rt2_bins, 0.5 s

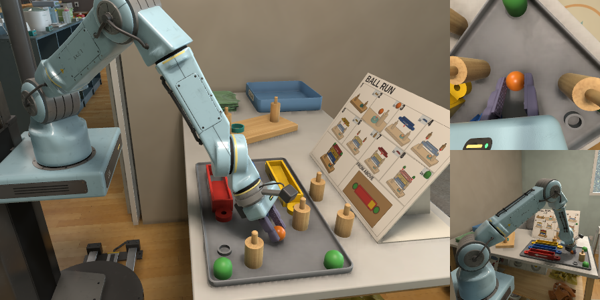R 578 -377 30, 47 -32 -83, -56 -83 0, 30. Base. Camera 403 -910 496, 12 89 -44, 99 -13 0

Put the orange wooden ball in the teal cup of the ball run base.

0 132 172 194 130 133 172 254 128 128 128
